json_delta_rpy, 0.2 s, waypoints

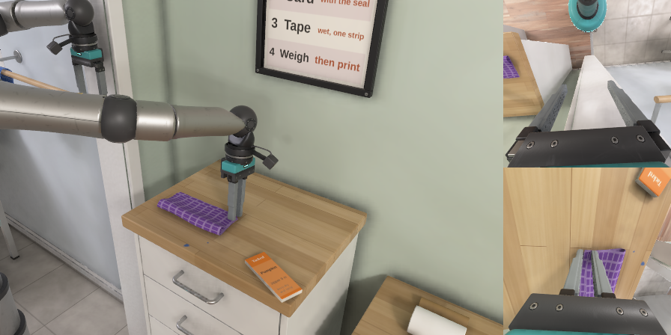R 412 -520 1037, -15 -4 -99, -99 -1 15, 16. L 399 -39 1220, 0 0 -100, 0 100 0, 80. Camera -252 -1021 1617, 72 50 -48, 58 -82 3

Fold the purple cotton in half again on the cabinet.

{"right": {"position": {"x": -0.2, "y": -0.3, "z": -0.6}, "rotation": {"roll": -0.1, "pitch": 0.0, "yaw": 0.0}, "grip": 0.19}, "left": {"position": {"x": 0.1, "y": 0.0, "z": 0.0}}}
